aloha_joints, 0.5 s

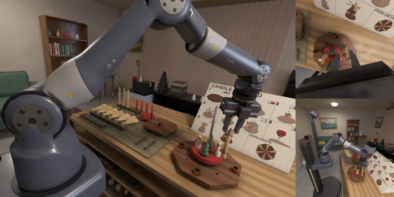R joints 38 52 57 10 68 -73, 546 -337 1034, 15 9 -99, 51 -86 0, 31. Torso joints 589. Base. Camera -52 -377 1287, 77 57 -30, 61 -79 7
[0.666, 0.904, 1.000, 0.174, 1.178, -1.266, 0.28, 0.589, 0.000, 0.000, 0.000]

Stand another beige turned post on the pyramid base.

[0.585, 0.778, 1.057, 0.173, 1.231, -1.173, 0.28, 0.589, 0.000, 0.000, 0.000]
